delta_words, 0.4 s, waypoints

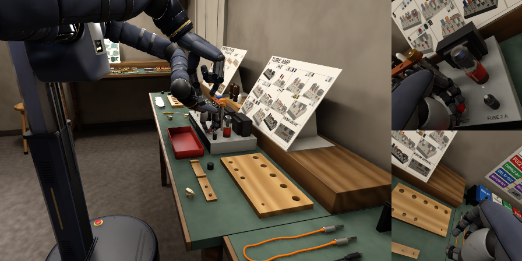R 25 138 587, 0 100 0, 100 0 6, 6, tips 15 32 124, 15 62 125, 6 43 74, -10 40 66, -21 39 60. L 57 381 923, 9 99 6, -83 11 -55, 4, tips 6 -38 123, 24 -63 125, 5 -52 124, -10 -40 61, -21 -40 55. Base. Camera 450, 0 38 92, 100 0 0

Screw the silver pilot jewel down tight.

R right 1 open 1t500500500i500500500m500500500r500500500l500500500 L right 1 down 1 near 3 cw 1 open 34t512520501i500494500m501476501r500500502l500501505 B500500500
